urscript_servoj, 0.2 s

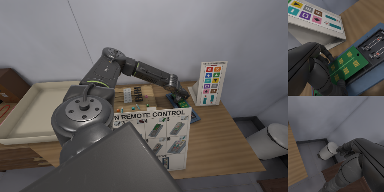R joints 123 49 -98 114 83 -81 66, 505 -161 380, 0 0 -100, 100 0 0, 81, tips 13 -10 103, 18 89 104, 3 89 105, -11 90 102, -24 88 86. L joints 74 60 -102 95 56 -32 40, 551 274 32, -2 -4 -100, -96 27 0, 29, tips 13 -11 92, 13 -67 92, 5 -38 53, -9 -36 47, -18 -36 43. Torso joints 693. Base. Head 53 49. Camera 101 62 600, 39 52 -76, 80 -61 0
servoj([2.1417, 0.8560, -1.7107, 1.9884, 1.4437, -1.4122, 1.1472]) # right
rq_move(0) # right
set_thumb([0.013, -0.010, 0.103]) # right
set_index([0.018, 0.089, 0.104]) # right
set_middle([0.003, 0.089, 0.105]) # right
set_ring([-0.011, 0.090, 0.102]) # right
set_little([-0.024, 0.088, 0.086]) # right
servoj([1.2905, 1.0459, -1.7849, 1.6656, 0.9697, -0.5537, 0.7059]) # left
rq_move(164) # left
set_thumb([0.013, -0.011, 0.092]) # left
set_index([0.013, -0.067, 0.092]) # left
set_middle([0.005, -0.038, 0.053]) # left
set_ring([-0.009, -0.036, 0.047]) # left
set_little([-0.018, -0.036, 0.043]) # left
set_torso([0.693])
set_base([0.000, 0.000, 0.0000])
set_head([0.9204, 0.8609])

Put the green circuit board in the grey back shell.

servoj([1.2769, 1.0387, -1.7818, 1.6592, 0.9402, -0.5510, 0.7239]) # left
rq_move(213) # left
set_thumb([0.013, -0.018, 0.090]) # left
set_index([0.014, -0.059, 0.090]) # left
set_ring([-0.008, -0.035, 0.047]) # left
set_base([0.000, 0.000, 0.0005])
